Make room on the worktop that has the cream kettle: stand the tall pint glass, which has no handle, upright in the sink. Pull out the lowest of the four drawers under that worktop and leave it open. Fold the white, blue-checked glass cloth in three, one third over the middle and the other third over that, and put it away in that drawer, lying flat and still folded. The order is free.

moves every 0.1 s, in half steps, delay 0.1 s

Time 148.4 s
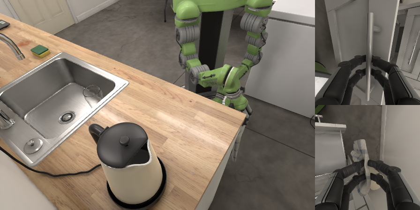C548 R584695393534590474572457446000t519491644i518506643m482509644r482492644e546684469 L569780466451557434466418454000t518507648i518498645m482498645r482508646e657722554

hold
hold
hold
hold
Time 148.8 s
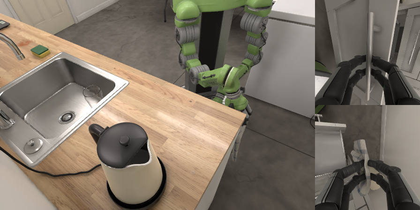C548 R584695393534590474572457446000t519491644i518506643m482509644r482492644e546684469 L569780466451557434466418454000t518507648i518498645m482498645r482508646e657722554

hold
hold
hold
Lt500479487i500523484m500524484r500473483
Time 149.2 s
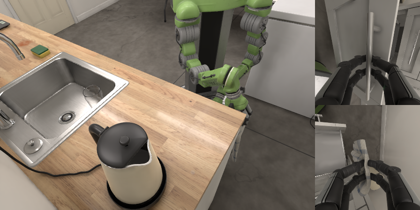C548 R584695393534590474572457446000t519491644i518506643m482509644r482492644e546684469 L569780466451557434466418454000t518507648i518498645m482498645r482508646e657722554

Lt500498495i500501496m500501496r500495495
Lt500513499i500482501m500482501r500512500
Lt500515500i500479503m500479502r500515501
L502500501i500481503
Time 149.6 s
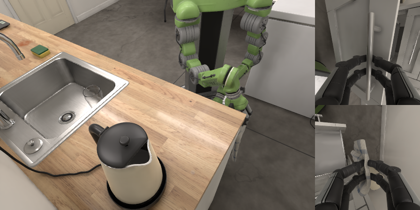C548 R584695393534590474572457446000t519491644i518506643m482509644r482492644e546684469 L570781466451557434466418454014t518516646i518487645m482487645r482514646e657722554

Lm500490501
Lr500503500
Li500499500
hold
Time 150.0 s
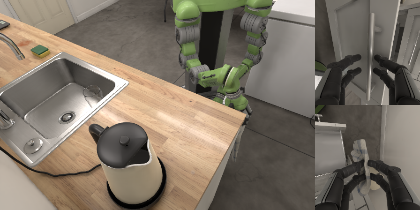C548 R584695393534590474572457446000t519491644i518506643m482509644r482492644e546684469 L570781466451557434466418454030t518523647i518477646m482477646r482522647e657722554

hold
hold
hold
R497502505 L502496504
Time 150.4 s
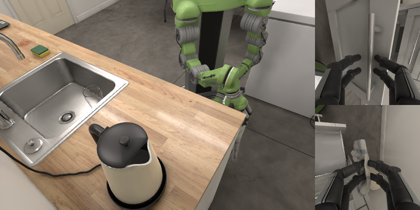C548 R584695393534590474572457446000t519491644i518506643m482509644r482492644e546684469 L570781466451557434466418454030t518523647i518477646m482477646r482522647e657722554

R480520516502500501500 L513482520
R460540526503500502500 L524466537501500498500
R443558537504498505500 L525450547509500494500
R437568543505498508500 L519438548515500488500
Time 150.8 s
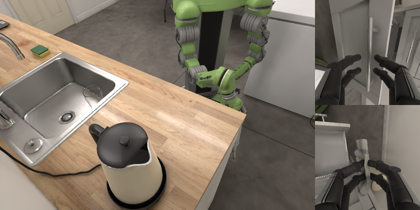C548 R577703397533591476573459446000t519491644i518506643m482509644r482492644e542689474 L574774472452560436464420452030t518523647i518477646m482477646r482522647e664718556

R434576544505500508500 L509432546520500484500
R437580543507500507500 L503430544523500482500
R447588535507500507500 L501430543526500481500
R461594528506500509500 L500434540523500482500
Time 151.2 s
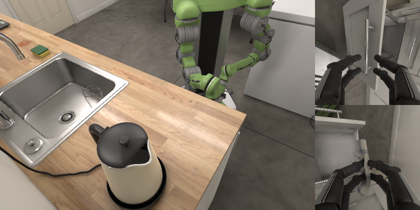C548 R564719406529594479575465444000t519490644i518506643m482509644r482492644e537699485 L576761482460574446456433440030t518523647i518477646m482477646r482523647e668715553

R478604517506498509500 L501448532519500486500
R491608506506500509500e500538519 L500464522514500490500
R500608500505500508500e502532515 L500484512
R503608499505500508500 L500494504
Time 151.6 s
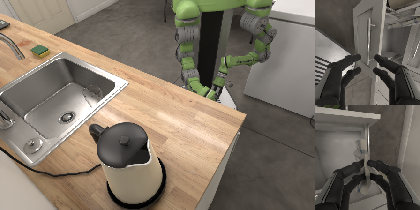C548 R561742408523596484577472443000t519490644i518506643m482509643r482492644e536707490 L576753487466582454451443434030t518523647i518477646m482477646r482523647e666716549

R503608499505500508500
R503606499503500507500
R495602504503500507500
R486592510502500504500
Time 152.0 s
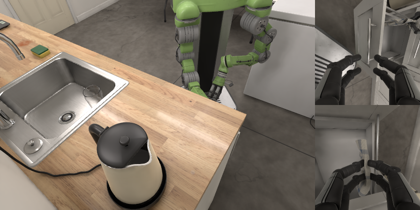C548 R561765408518598488578478442000t519490644i518506643m482509643r482491644e537713491 L576753487466582454451443434030t518523647i518477646m482477646r482523647e665716549

R475580520501500503500
R466570528t500522488
R461562532501500503500
R457560534502500504500
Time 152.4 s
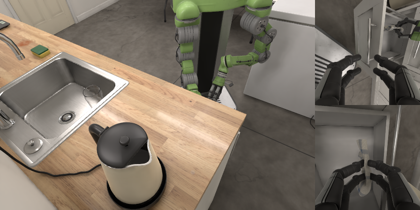C548 R554781413516598489579480442000t519490645i518506643m482509643r482491644e535718496 L576753487466582454451443434030t518523647i518477646m482477646r482523647e665716549

R455558533503500507500i500472483
R456558536505500508500r500531481
R456558536505500508500
R454558535505500508500
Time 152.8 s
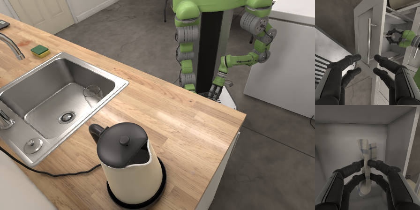C548 R545793420512599492579486441000t519490645i518506643m482509643r482491644e533720501 L576753487466582454451443434030t518523647i518477646m482477646r482523647e665716549

R454558535506500509500m500470482
R454558535506500509500
R455558533505500508500
R456558536505500508500
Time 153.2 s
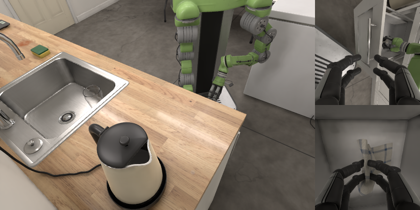C548 R535806427507600497580492441000t519490645i518506643m482508643r482491644e532723503 L576753487466582454451443434030t518523647i518477646m482477646r482523647e665716549

R457556534504500509500
R455556533505500510500
R460550529
R467542526502500504500
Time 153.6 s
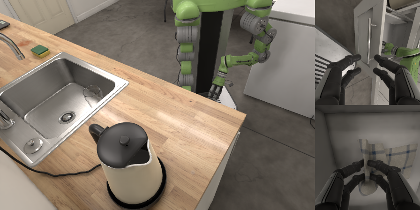C548 R526818434502600500580499440000t519490645i518506643m482508643r482491644e531724504 L576753487466582454451443434030t518523647i518477646m482477646r482523647e665716549

R473534523
R475532520
R475530520
R478526517
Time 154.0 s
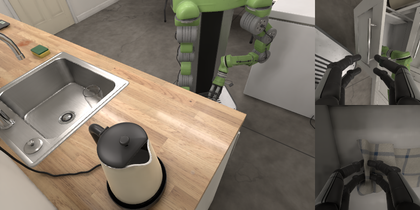C548 R520825438501600500580499440000t519490645i518506643m482508643r482491644e530725505 L576753487466582454451443434030t518523647i518477646m482477646r482523647e665716549

R486514510
R496504502
hold
hold
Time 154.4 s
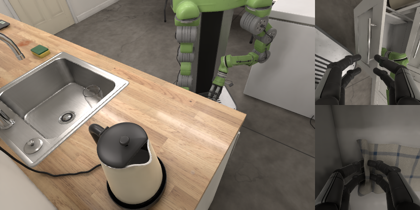C548 R519827439501600500580500440000t519490645i518506643m482508643r482491644e530726505 L576753487466582454451443434030t518523647i518477646m482477646r482523647e665716549

hold
hold
R500500500
R498500499
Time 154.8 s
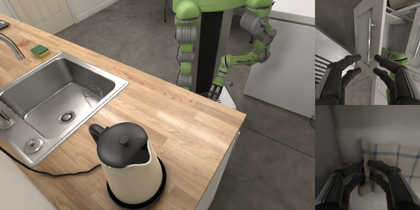C548 R519827439501600500580500440000t519490645i518506643m482508643r482491644e530726505 L576753487466582454451443434030t518523647i518477646m482477646r482523647e665716549

hold
hold
hold
R502502501
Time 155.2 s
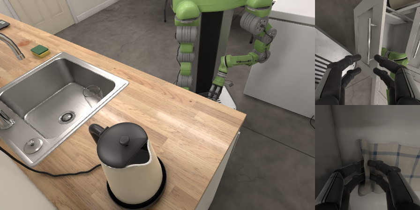C548 R518827439501600500580500440000t519490645i518506643m482508643r482491644e530726504 L576753487466582454451443434030t518523647i518477646m482477646r482523647e665716549

R500508500
R500510500
R500510500
R500510500
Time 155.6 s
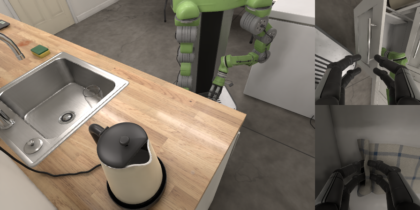C548 R518829439501600500580500440000t519490645i518506643m482508643r482491644e530726503 L576753487466582454451443434030t518523647i518477646m482477646r482523647e665716549

R500512500
R501514503
R500500500
R501498503
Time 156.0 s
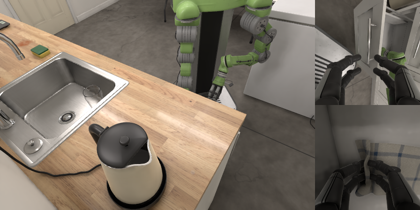C548 R518829439500600500580500440000t519490645i518506643m482508643r482491644e530726503 L576753487466582454451443434030t518523647i518477646m482477646r482523647e665716549

hold
hold
hold
hold
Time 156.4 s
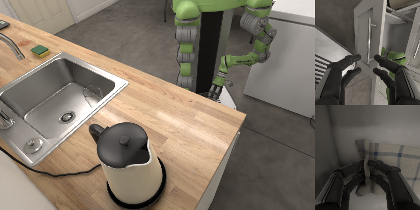C548 R518829439500600500580500440000t519490645i518506643m482508643r482491644e530726503 L576753487466582454451443434030t518523647i518477646m482477646r482523647e665716549

hold
Rt499519490i500476487m500475486r500527484
Rt499507496i500491496m500489495r500513494
Rt500495501i500508503m500505502r500496501
